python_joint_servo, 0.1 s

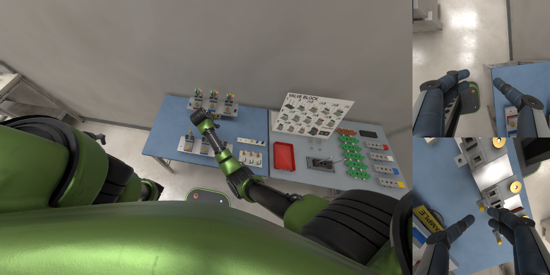R joints -41 19 83 -34 -82 -120, 519 89 185, -2 1 -100, -94 35 2, 22, tips 0 -20 146, 12 19 146, -12 19 147. L joints 79 0 133 47 -109 111, 237 570 337, 11 23 -97, 98 -19 7, 41, tips 0 30 145, 12 -29 146, -12 -29 147. Torso joints 837. Base. Camera 94 14 962, 43 8 -90, 19 -98 0
right.servo_j([-0.724, 0.334, 1.443, -0.592, -1.440, -2.087])
right.gripper.move(0.022)
right.move_thumb(0.000, -0.020, 0.146)
right.move_index(0.012, 0.019, 0.146)
right.move_middle(-0.012, 0.019, 0.147)
left.servo_j([1.377, -0.001, 2.316, 0.825, -1.907, 1.935])
left.gripper.move(0.041)
left.move_thumb(0.000, 0.030, 0.145)
left.move_index(0.012, -0.029, 0.146)
left.move_middle(-0.012, -0.029, 0.147)
torso.move(0.837)
base.move(0.000, 0.000, 0.000)

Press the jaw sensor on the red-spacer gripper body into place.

right.servo_j([-0.802, 0.459, 1.349, -0.654, -1.583, -1.929])
right.move_thumb(0.000, -0.021, 0.145)
right.move_middle(-0.012, 0.020, 0.146)
left.servo_j([1.377, 0.000, 2.313, 0.825, -1.906, 1.934])
left.move_index(0.012, -0.028, 0.146)
